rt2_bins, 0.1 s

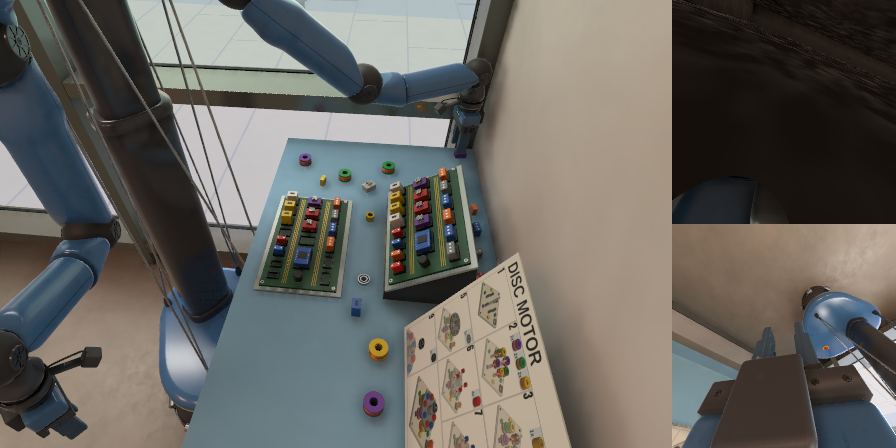R 323 -418 37, 0 0 -100, -100 1 0, 30. L 364 721 48, 0 0 -100, 73 -69 0, 40. Base. Camera 817 -278 761, -49 50 -72, 72 70 0

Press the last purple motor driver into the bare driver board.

0 128 128 128 128 128 128 174 128 130 124 128 128 128 146 128 128 128
